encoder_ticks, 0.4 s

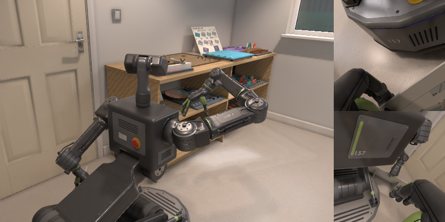R joints 108 36 -83 101 145 -92 -55, 310 -82 759, -10 -10 -99, -67 74 0, 96, tips 16 -12 123, 21 104 125, 4 106 126, -13 107 122, -28 103 103. L joints -58 0 51 100 66 -70 -109, -81 424 248, -23 21 -95, -69 65 31, 0, tips 15 -41 124, 23 -53 125, 7 -53 126, -9 -40 61, -20 -38 54. Torso joints 25. Base. Camera -729 -736 1254, 72 58 -37, 64 -77 3
3280,2454,1109,3201,3695,1004,1421,96,16,-12,123,21,104,125,4,106,126,-13,107,122,-28,103,103,1393,2046,2634,3188,2803,1248,811,0,15,-41,124,23,-53,125,7,-53,126,-9,-40,61,-20,-38,54,25,0,0,2048

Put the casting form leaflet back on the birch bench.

3280,2454,1109,3201,3695,1004,1421,96,16,-12,123,21,105,124,4,106,126,-13,107,122,-29,105,102,1390,2058,2643,3174,2818,1244,801,0,18,-63,113,21,-42,121,5,-42,119,-10,-41,61,-20,-38,54,25,0,0,2048
